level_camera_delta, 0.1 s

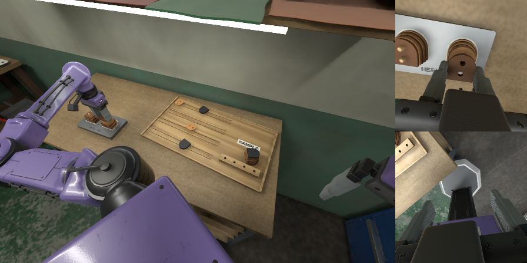R 254 269 51, 0 100 0, 64 0 -77, 94. L -425 518 509, -1 100 1, 92 1 -39, 44. Base. Head 50 51. Camera 597, 0 78 63, 100 0 0

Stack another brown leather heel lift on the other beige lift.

R500500500 L501503500500500500490 B500500500
